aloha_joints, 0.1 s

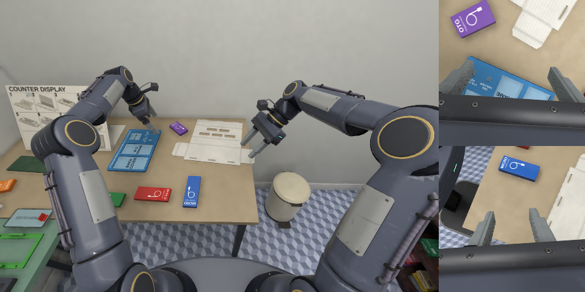R joints -7 31 -1 81 19 82 70, 469 -83 1008, -25 59 -77, 92 40 0, 50. L joints 14 49 13 42 -14 81 -78, 653 302 961, 13 -26 -96, -95 -31 -5, 110. Torso joints 453. Base. Head 2 47. Camera 53 3 1466, 68 2 -73, 3 -100 0
[0.240, 0.862, 0.225, 0.734, -0.247, 1.415, -1.365, 1.00, -0.116, 0.548, -0.019, 1.411, 0.332, 1.428, 1.216, 0.45, 0.453, 0.000, 0.000, 0.000, 0.030, 0.822]

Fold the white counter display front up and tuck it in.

[0.198, 0.900, 0.235, 0.679, -0.272, 1.488, -1.450, 1.00, -0.078, 0.592, -0.029, 1.379, 0.410, 1.428, 1.280, 0.45, 0.453, 0.000, 0.000, 0.000, 0.031, 0.822]
